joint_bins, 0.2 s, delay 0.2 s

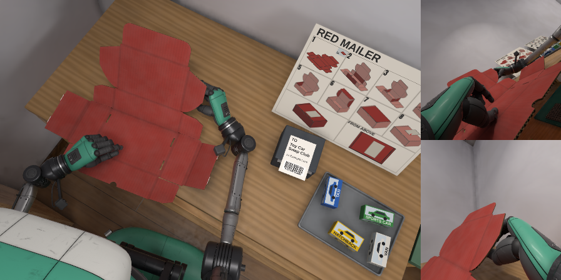R joints 32 2 -9 63 116 -52 -68, 612 9 94, 18 95 -26, 66 8 75, 6, tips 15 36 125, 24 57 125, 6 57 125, -10 40 67, -21 39 60. L joints -24 13 12 117 110 -47 -94, 395 165 23, 57 -54 -61, -45 42 -79, 4, tips 16 -35 123, 15 -64 126, 6 -44 75, -10 -40 66, -22 -39 59. Torso joints 227. Base. Camera 190 -183 960, 33 9 -94, 32 -95 2

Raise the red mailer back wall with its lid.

132 132 124 132 125 112 119 16 128 128 128 128 128 128 128 128 128 128 128 128 128 128 128 128 128 128 128 128 128 128 117 128 128 128 128 128 128 128 128 128 128 128 128 128 128 128 128 128 128 128
